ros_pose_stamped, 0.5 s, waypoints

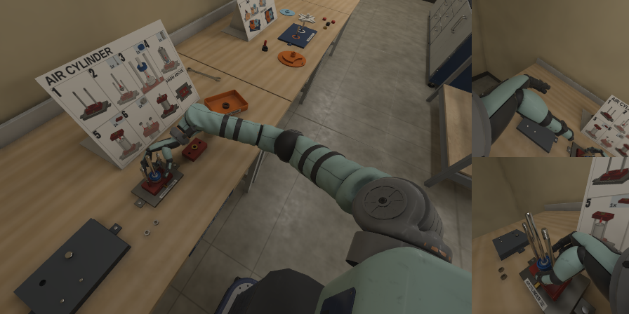R 574 -162 53, -39 75 -54, 88 47 1, 28, tips 13 12 104, 13 67 106, 5 37 60. L 481 153 353, 52 -74 -43, -70 -66 28, 81, tips 13 10 103, 18 -89 104, 3 -89 105. Base. Camera 255 17 596, 24 -54 -81, -85 -52 10
right_pose: {position: {x: 0.5741, y: -0.1621, z: 0.0529}, orientation: {x: -0.450, y: -0.752, z: -0.254, w: 0.410}}
right_gripper: {position: 0.0276}
right_thumb: {thumb_x: 0.0126, thumb_y: 0.0119, thumb_z: 0.1043}
right_index: {index_x: 0.0129, index_y: 0.0673, index_z: 0.1055}
right_middle: {middle_x: 0.0055, middle_y: 0.0369, middle_z: 0.0597}
left_pose: {position: {x: 0.4811, y: 0.1530, z: 0.3531}, orientation: {x: 0.802, y: -0.267, z: 0.431, w: 0.316}}
left_gripper: {position: 0.0806}
left_thumb: {thumb_x: 0.0127, thumb_y: 0.0103, thumb_z: 0.1033}
left_index: {index_x: 0.0178, index_y: -0.0890, index_z: 0.1043}
left_middle: {middle_x: 0.0034, middle_y: -0.0895, middle_z: 0.1053}
base: {forward: 0.0000, left: 0.0000, turn_left: 0.000}

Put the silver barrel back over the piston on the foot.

right_pose: {position: {x: 0.5777, y: -0.1700, z: 0.0604}, orientation: {x: -0.456, y: -0.748, z: -0.257, w: 0.408}}
right_gripper: {position: 0.0282}
right_thumb: {thumb_x: 0.0128, thumb_y: 0.0115, thumb_z: 0.1043}
right_index: {index_x: 0.0130, index_y: 0.0674, index_z: 0.1055}
right_middle: {middle_x: 0.0055, middle_y: 0.0372, middle_z: 0.0613}
base: {forward: 0.0001, left: -0.0001, turn_left: 0.000}
